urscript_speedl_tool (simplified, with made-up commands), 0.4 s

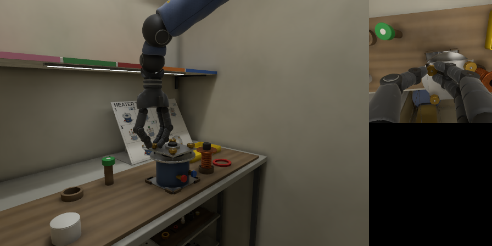R -103 188 712, 0 100 -1, 77 1 64, 12, tips 0 -18 176, 15 17 178, -15 15 178. Base. Camera 344, 0 17 99, 100 -1 0

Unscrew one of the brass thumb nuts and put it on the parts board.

speedl(in_tool([-0.005, 0.001, 0.000, -0.01, -0.01, -1.76]), a=5)
rq_move(255)
set_thumb([0.000, 0.000, 0.000])
set_index([0.000, 0.000, 0.000])
set_middle([0.000, 0.000, 0.000])
set_base([0.000, 0.000, 0.000])
